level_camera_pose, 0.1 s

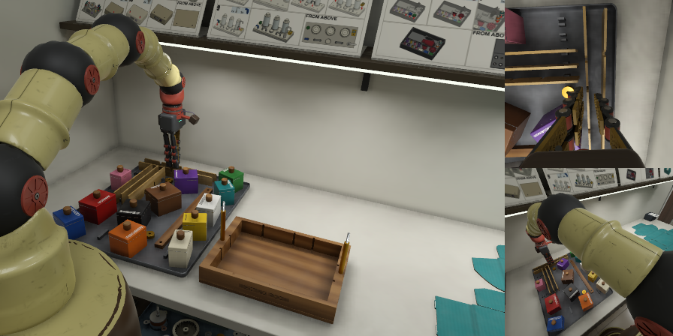R -233 614 1251, 1 100 0, 32 0 95, 18. Base. Camera 1545, 3 45 89, 100 -6 0
R442653563501600500532500595018 B500500500

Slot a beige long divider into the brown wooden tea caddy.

R442657562501600500532500595018
